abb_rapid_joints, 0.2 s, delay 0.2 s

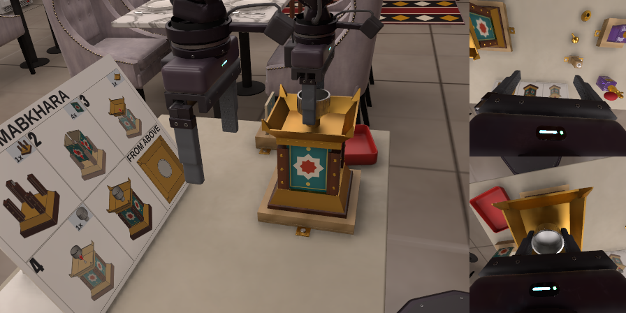R joints 140 -4 -120 95 -50 46 -165, 420 76 953, 0 0 -100, 3 100 0, 53. L joints -28 143 31 92 -78 44 124, 494 332 1021, 0 0 -100, 0 100 0, 110. Torso joints 605. Camera 297 763 1296, 31 -79 -53, -94 -32 -8
T_ROB_R: MoveAbsJ [139.5,-4.1,-119.8,95.5,-50.2,45.8,-165.5], vmax, fine, tool0;
T_ROB_R: g_MoveTo 53.4;
T_ROB_L: MoveAbsJ [-27.8,142.6,31.2,92.1,-78.0,44.2,124.4], vmax, fine, tool0;
T_ROB_L: g_MoveTo 110.0;
Set_torso [605.0];

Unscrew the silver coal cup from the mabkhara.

T_ROB_R: MoveAbsJ [140.1,-4.3,-120.5,95.5,-49.1,46.3,-169.0], vmax, fine, tool0;
T_ROB_R: g_MoveTo 68.4;
T_ROB_L: MoveAbsJ [-27.9,142.6,31.2,92.1,-78.0,44.2,124.4], vmax, fine, tool0;
